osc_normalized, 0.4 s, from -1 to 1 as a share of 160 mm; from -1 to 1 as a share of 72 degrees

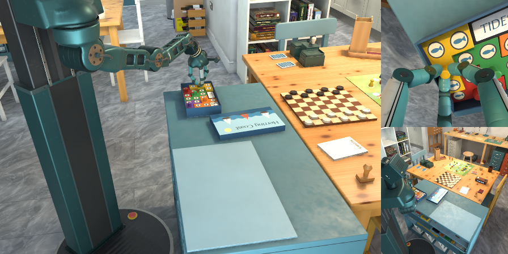R 5 658 51, 2 6 -100, -14 -99 -6, 9, tips 0 -12 151, 12 7 152, -10 6 152. Base. Camera 972 -588 773, -55 65 -52, 78 62 -5

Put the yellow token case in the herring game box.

[0.000, -0.003, -0.005, 0.000, 0.000, 0.000, 0.79, 0.003, -0.039, 0.033, 0.043, 0.025, 0.050, -0.044, 0.022, 0.044, 0.000, 0.000, 0.000]
